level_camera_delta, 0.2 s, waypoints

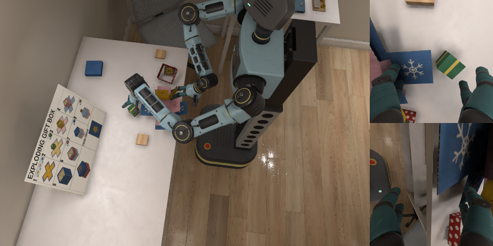R 25 1305 659, -50 86 4, -86 -50 8, 112, tips 19 -66 131, 19 69 130, -19 66 131, -19 -66 131. L -190 1260 591, 0 100 0, -100 0 9, 112, tips 18 85 120, 19 -67 131, -19 -66 131, -19 66 131. Base. Camera 2118, 2 93 37, 100 -2 0

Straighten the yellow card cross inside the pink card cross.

R500502500500500500500i500496502m500500500r500500500 L500502500500500500500t500500500i500501500m500499499r500499499 B500500500
